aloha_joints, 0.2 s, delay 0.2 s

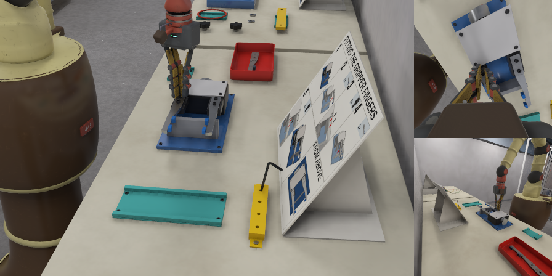R joints -10 2 39 110 0 29 -72, 452 76 90, 0 0 -100, 99 -13 0, 9. Torso joints 254. Base. Camera 984 -1097 691, -32 80 -50, 93 36 -1
[-0.176, 0.038, 0.681, 1.912, 0.002, 0.511, -1.265, 0.07, 0.254, 0.000, 0.000, 0.000]

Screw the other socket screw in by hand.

[-0.173, 0.041, 0.680, 1.907, -0.006, 0.512, -0.668, 0.05, 0.254, 0.000, 0.000, 0.000]
